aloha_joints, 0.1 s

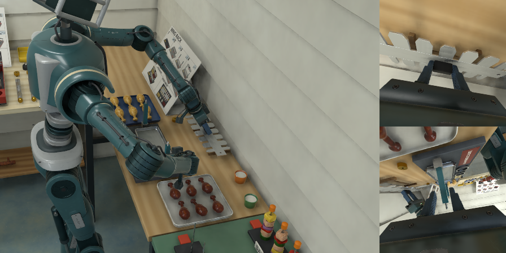R joints 72 72 -110 107 -27 41 73, 359 -188 124, 1 87 -49, -100 1 0, 32. L joints 86 6 -120 71 61 -51 85, 594 21 72, 50 0 -86, -1 100 0, 44. Torso joints 500. Base. Camera -150 -1492 1209, 33 76 -56, 93 -34 9
[1.499, 0.110, -2.102, 1.242, 1.064, -0.897, 1.491, 0.40, 1.264, 1.258, -1.916, 1.865, -0.471, 0.715, 1.268, 0.29, 0.500, 0.000, 0.000, 0.000]

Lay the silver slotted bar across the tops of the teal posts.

[1.599, 0.167, -2.091, 1.520, 1.016, -1.017, 1.659, 0.34, 1.263, 1.257, -1.917, 1.865, -0.470, 0.714, 1.265, 0.29, 0.500, 0.000, 0.000, 0.000]
